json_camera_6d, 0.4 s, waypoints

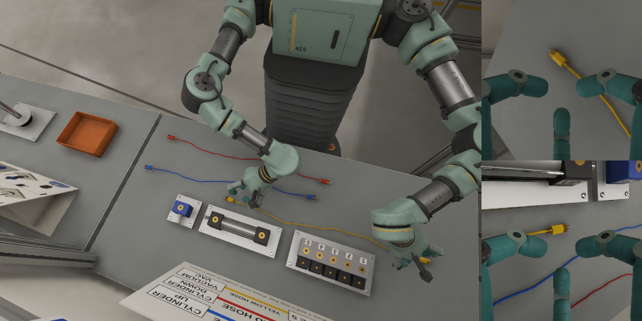R -3 108 834, -51 46 73, -57 -81 11, 31, tips 0 -24 132, 20 12 133, -20 12 133. L 490 258 712, 64 49 60, -61 79 0, 31, tips 0 24 133, 20 -11 133, -21 -12 133. Base. Camera 883, -11 -41 -90
{"right": {"position": [-0.003, 0.108, 0.834], "rotation": [-0.643, 0.359, -0.676, -0.570, -0.814, 0.110], "gripper": 0.031, "thumb": [0.000, -0.024, 0.132], "index": [0.020, 0.012, 0.133], "middle": [-0.020, 0.012, 0.133]}, "left": {"position": [0.490, 0.258, 0.712], "rotation": [0.473, 0.364, -0.802, -0.609, 0.793, 0.001], "gripper": 0.031, "thumb": [0.000, 0.024, 0.133], "index": [0.020, -0.011, 0.133], "middle": [-0.021, -0.012, 0.133]}, "base": [0.000, 0.000, 0.000]}

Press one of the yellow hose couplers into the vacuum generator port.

{"right": {"position": [-0.001, 0.112, 0.839], "rotation": [-0.647, 0.352, -0.676, -0.559, -0.822, 0.107], "gripper": 0.031, "thumb": [0.000, -0.024, 0.132], "index": [0.020, 0.011, 0.133], "middle": [-0.020, 0.011, 0.133]}, "left": {"position": [0.503, 0.264, 0.709], "rotation": [0.423, 0.386, -0.820, -0.611, 0.790, 0.056], "gripper": 0.031, "thumb": [0.000, 0.024, 0.133], "index": [0.021, -0.011, 0.133], "middle": [-0.020, -0.012, 0.133]}, "base": [0.000, 0.000, 0.000]}
